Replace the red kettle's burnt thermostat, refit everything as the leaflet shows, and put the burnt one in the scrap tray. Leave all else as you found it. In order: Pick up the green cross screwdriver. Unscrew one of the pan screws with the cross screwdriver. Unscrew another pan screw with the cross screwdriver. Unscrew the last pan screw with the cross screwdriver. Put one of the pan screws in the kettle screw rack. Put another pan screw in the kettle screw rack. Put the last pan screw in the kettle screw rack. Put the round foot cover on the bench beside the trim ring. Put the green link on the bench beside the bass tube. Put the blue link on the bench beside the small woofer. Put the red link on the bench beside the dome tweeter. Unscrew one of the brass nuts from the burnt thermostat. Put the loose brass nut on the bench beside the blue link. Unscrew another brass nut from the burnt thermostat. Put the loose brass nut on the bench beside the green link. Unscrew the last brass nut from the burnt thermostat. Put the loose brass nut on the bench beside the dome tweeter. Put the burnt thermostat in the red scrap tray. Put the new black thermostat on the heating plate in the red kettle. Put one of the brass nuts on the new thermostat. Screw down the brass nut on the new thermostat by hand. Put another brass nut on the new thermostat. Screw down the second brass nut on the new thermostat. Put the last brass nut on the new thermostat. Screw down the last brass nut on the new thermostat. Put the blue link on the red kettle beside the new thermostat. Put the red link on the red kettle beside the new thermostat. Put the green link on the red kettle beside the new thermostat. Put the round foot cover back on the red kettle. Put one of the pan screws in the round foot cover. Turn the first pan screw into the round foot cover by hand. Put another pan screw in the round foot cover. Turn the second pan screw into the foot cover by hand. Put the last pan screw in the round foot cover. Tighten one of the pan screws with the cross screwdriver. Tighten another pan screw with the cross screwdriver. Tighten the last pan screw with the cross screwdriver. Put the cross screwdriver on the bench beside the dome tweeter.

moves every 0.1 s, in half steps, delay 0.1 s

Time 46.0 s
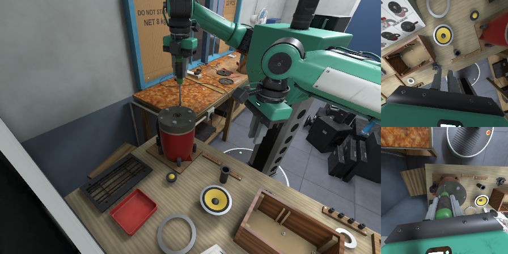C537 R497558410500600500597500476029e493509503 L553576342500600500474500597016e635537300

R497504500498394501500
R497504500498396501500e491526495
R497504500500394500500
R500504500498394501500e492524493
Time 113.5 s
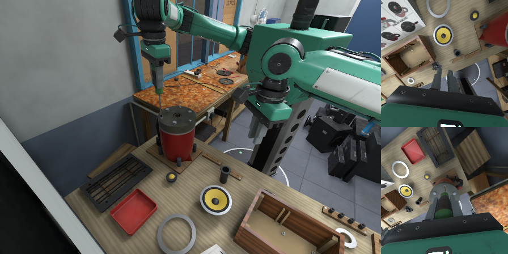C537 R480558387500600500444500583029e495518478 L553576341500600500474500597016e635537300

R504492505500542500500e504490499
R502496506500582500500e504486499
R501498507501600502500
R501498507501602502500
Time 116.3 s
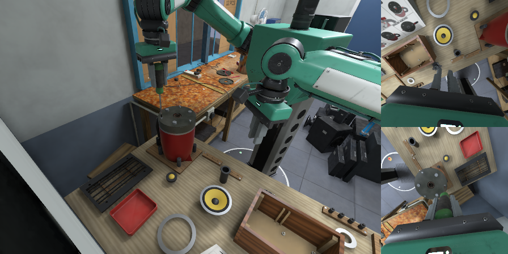C537 R481558386500600500418500443029e505496477 L553576342500600500474500597016e635537300

hold
hold
R502504503
hold
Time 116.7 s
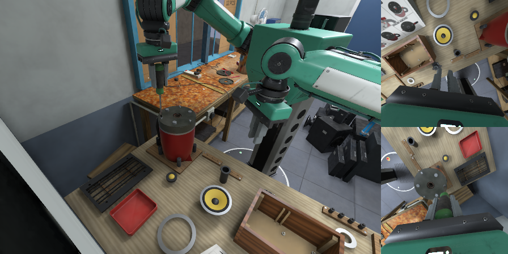C537 R482558386499600500417499444029e505496477 L553576342500600500474500597016e635537300

R502506503500492497500
R504506505500454497500
R504506505500414497500e484526502
R502506506500398497500
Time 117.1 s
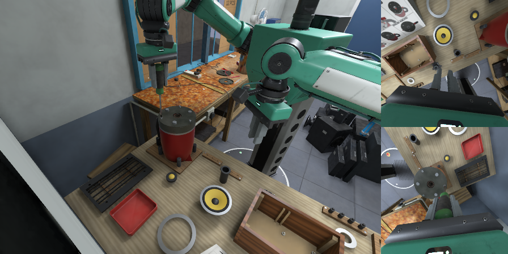C537 R482558387499600500432499426029e504498478 L553576342500600500474500597016e635537300

R502506506500392497500e483530504
R502506509500392497500
R502506509500392497500e485528504
R501506507500392497500e487526500
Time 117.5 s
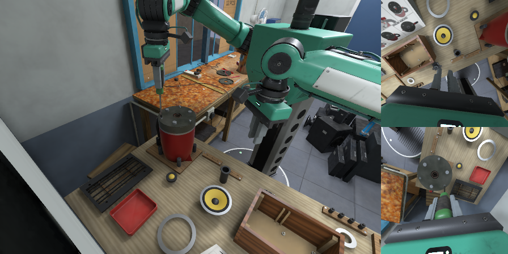C537 R482558387499600500506500400029e501502479 L553576342500600500474500597016e635537300

R499506506502392499500
R501506504502392499500e488528497
R499506506500394497500
R499506506500392497500e490526497
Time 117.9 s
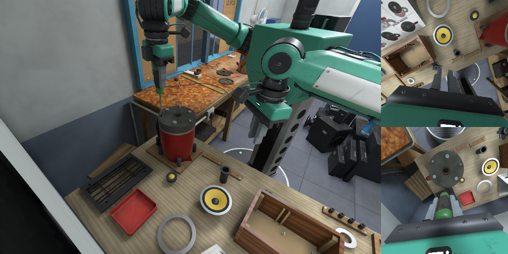C537 R482558388499600500576501435029e498507480 L553575342500600500474500597016e635536300

R499506506500392497500
R500506503502392499500e492526496
R500506503500392497500
R500506503500392497500e493524495
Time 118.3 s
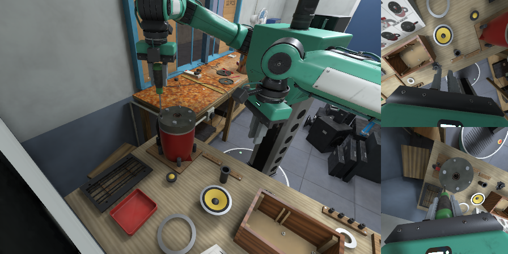C537 R481558388499600501599501510029e497511480 L553575342500600500474500597016e635536300

R500506503500394497500
R500506503500392497500e494522492
R500506503500392497500
R498506501500392497500e495520491
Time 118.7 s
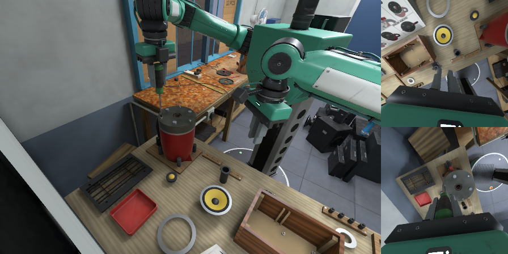C537 R480558388499600500562501578029e496514480 L553575342500600500474500597016e635536300

R500506500500392497500
R500508500502392499500
R500508500502392499500e498518491
R501508502500392497500e498514491
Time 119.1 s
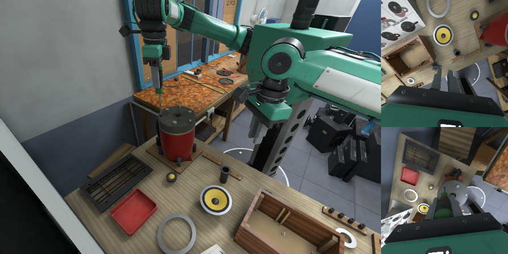C537 R480558387499600500486500599029e495517478 L553575342500600500474500597016e635536300

R504508502500394500500e497518493
R504506502500392500500e497518493
R504506502502400499500
R502506503502438499500
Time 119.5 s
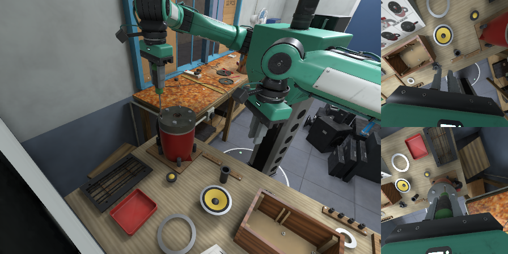C537 R481558387499600500419499559029e495519478 L553575342500600500474500597016e635536300

hold
R501506504500494497500
hold
hold
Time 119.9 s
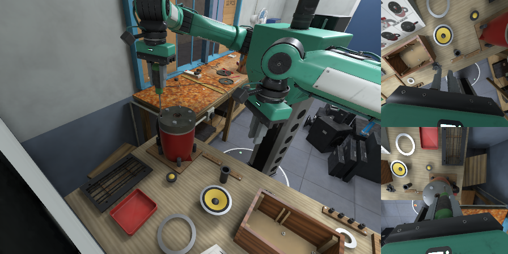C537 R481558386500600500410500543029e495520477 L553576342500600500474500597016e635536300

hold
hold
R502488503 L493520508500496500500
R502470509 L481538518500492500500
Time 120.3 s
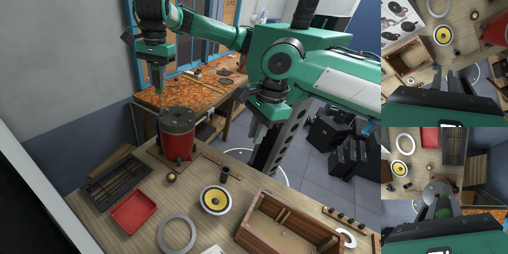C537 R481558386500600500410500543029e495519477 L553576342500600500473500596016e634537300

R501456530500500500500e501476520 L460534540500490500500
R501456558498502501500e492476547 L439520561500490500500
R503472587500512500500e483488575 L426510574498492501500e398492523
R506490603500524500500e479500589 L420504576498492501500
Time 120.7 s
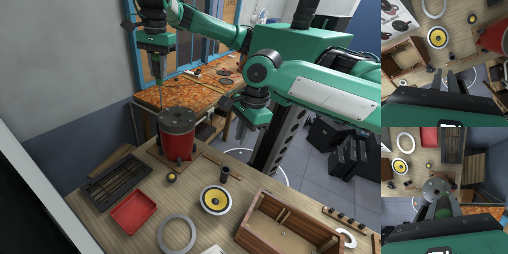C537 R481550394499600500411500545029e493515488 L542583351500600500467500594016e618538303

R507496605500528500500e482504596 L422504572500490500500
R507498602500528497500e488504594 L427506569500490500500
R507498602502530499500e494504595 L428504570501492502500
R510498605502530499500e498508597 L426504574500492503500
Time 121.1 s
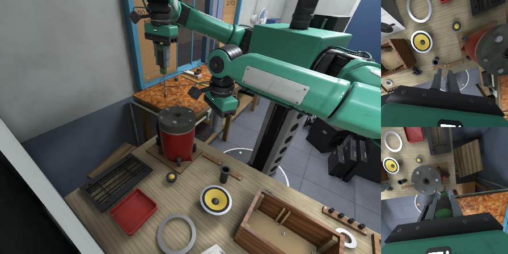C537 R482550417500600500422500562029e490515510 L525584366501600500460500592016e597536312

R508498606502530499500e502510593 L431502571498490501500
R507498605502530499500e508510593 L440500563500490500500
R510498602500528500500e514510594 L457502545501492502500
R512498601500528500500e518514593 L474508528500492503500
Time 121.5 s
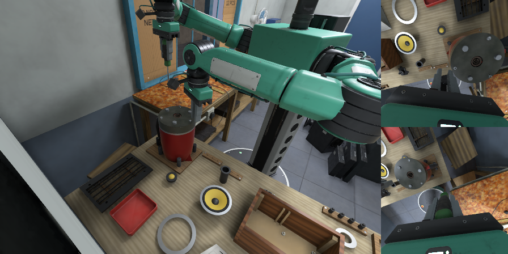C537 R483550439500600500438500578029e492517532 L510585381501600500454501589016e581536323

R512496598502530499500e523514589 L490514513500490503500
R509496595502530499500e525516582 L500518503501492502500
R508496583502528499500e525516572 L503512498
R507498566500528500500e522510554 L504502499500498500500
